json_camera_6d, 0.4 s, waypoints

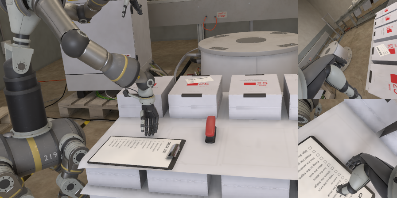R -15 128 1423, -9 96 -28, 27 29 92, 55, tips 12 5 104, 18 73 105, 3 73 105, -11 74 102, -23 74 92. L -81 -415 1752, 9 94 33, -84 25 -48, 81, tips 13 10 103, 18 -89 104, 3 -89 105, -11 -90 102, -24 -88 86. Camera 1222, -9 -94 -33
{"right": {"position": [-0.015, 0.128, 1.423], "rotation": [-0.958, -0.007, 0.286, 0.271, 0.294, 0.917], "gripper": 0.055, "thumb": [0.012, 0.005, 0.104], "index": [0.018, 0.073, 0.105], "middle": [0.003, 0.073, 0.105], "ring": [-0.011, 0.074, 0.102], "little": [-0.023, 0.074, 0.092]}, "left": {"position": [-0.081, -0.415, 1.752], "rotation": [0.537, 0.230, -0.812, -0.839, 0.249, -0.484], "gripper": 0.081, "thumb": [0.013, 0.010, 0.103], "index": [0.018, -0.089, 0.104], "middle": [0.003, -0.089, 0.105], "ring": [-0.011, -0.090, 0.102], "little": [-0.024, -0.088, 0.086]}}

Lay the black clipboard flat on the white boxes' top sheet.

{"right": {"position": [-0.025, 0.134, 1.410], "rotation": [-0.959, -0.008, 0.283, 0.283, 0.048, 0.958], "gripper": 0.055, "thumb": [0.012, 0.004, 0.104], "index": [0.018, 0.073, 0.105], "middle": [0.004, 0.073, 0.105], "ring": [-0.011, 0.073, 0.102], "little": [-0.023, 0.075, 0.092]}, "left": {"position": [-0.081, -0.415, 1.752], "rotation": [0.537, 0.229, -0.812, -0.838, 0.250, -0.485], "gripper": 0.081, "thumb": [0.013, 0.010, 0.103], "index": [0.018, -0.089, 0.104], "middle": [0.003, -0.089, 0.105], "ring": [-0.011, -0.090, 0.102], "little": [-0.024, -0.088, 0.086]}}
